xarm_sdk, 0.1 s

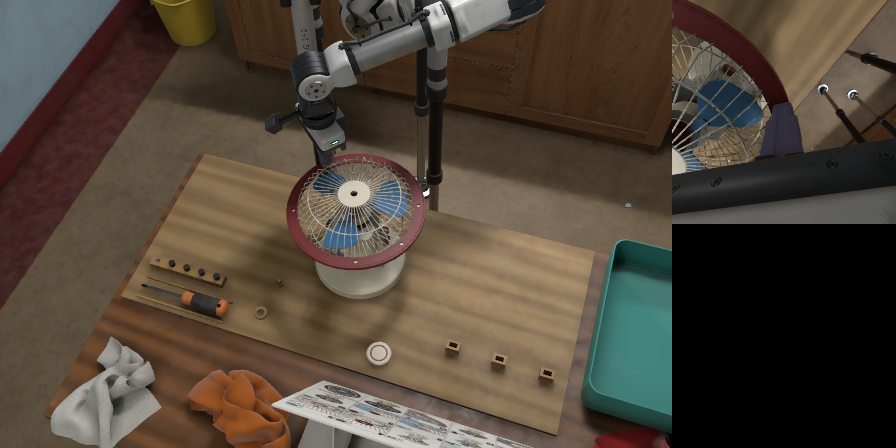R 537 -114 213, 0 0 -100, -90 -43 0, 0. Base. Camera 1425 -37 1297, -56 -5 -83, 4 100 -8
arm.set_servo_cartesian([537.0, -114.3, 213.0, -180.0, 0.3, -64.4])
arm.set_gripper_position(0)
base.move(0.0, 0.0, 0.0)

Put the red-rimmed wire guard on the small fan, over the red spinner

arm.set_servo_cartesian([549.2, -132.3, 211.0, -180.1, -0.2, -54.9])
